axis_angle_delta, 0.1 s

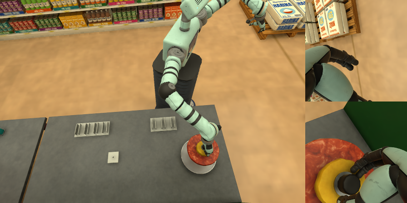R 404 -605 1059, -22 26 -94, 60 -72 -34, 42, tips 13 12 105, 20 67 105, 6 66 105. L 437 343 1238, -28 53 -80, -93 6 36, 75, tips 13 4 104, 20 -83 106, 5 -83 105. Base. Camera 303 -954 2051, -28 43 -86, 89 46 -6

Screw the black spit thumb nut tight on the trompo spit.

right position: 0.0 0.0 0.0; rotation: 0.02 -0.01 1.00 3.1; gripper: 3.3; thumb: 0.0 0.5 0.0; index: 0.0 -0.5 0.0; middle: 0.0 -0.4 0.0
left position: 0.0 0.0 0.0; thumb: 0.0 0.1 0.0; middle: 0.0 0.0 0.0
base: 0.0 0.0 0.0
